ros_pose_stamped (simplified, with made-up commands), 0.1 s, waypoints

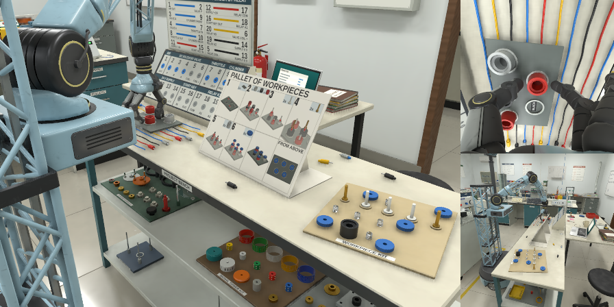R 618 441 44, 0 -4 -100, -100 9 0, 54, tips 0 -40 176, 30 124 157, 0 38 178, -30 125 157. Base. Camera -310 -841 566, 68 62 -41, 67 -74 -1
pose: {position: {x: 0.6180, y: 0.4409, z: 0.0443}, orientation: {x: 0.676, y: -0.737, z: 0.012, w: 0.014}}
gripper: {position: 0.0542}
thumb: {thumb_x: 0.0000, thumb_y: -0.0398, thumb_z: 0.1760}
index: {index_x: 0.0303, index_y: 0.1241, index_z: 0.1568}
middle: {middle_x: 0.0000, middle_y: 0.0377, middle_z: 0.1779}
ring: {ring_x: -0.0303, ring_y: 0.1245, ring_z: 0.1572}
base: {forward: 0.0000, left: 0.0000, turn_left: 0.000}

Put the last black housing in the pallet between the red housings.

pose: {position: {x: 0.6180, y: 0.4409, z: 0.0643}, orientation: {x: 0.676, y: -0.737, z: 0.012, w: 0.014}}
gripper: {position: 0.0545}
thumb: {thumb_x: 0.0000, thumb_y: -0.0417, thumb_z: 0.1759}
index: {index_x: 0.0303, index_y: 0.1236, index_z: 0.1576}
middle: {middle_x: 0.0000, middle_y: 0.0379, middle_z: 0.1779}
ring: {ring_x: -0.0303, ring_y: 0.1240, ring_z: 0.1579}
base: {forward: -0.0004, left: 0.0000, turn_left: 0.000}
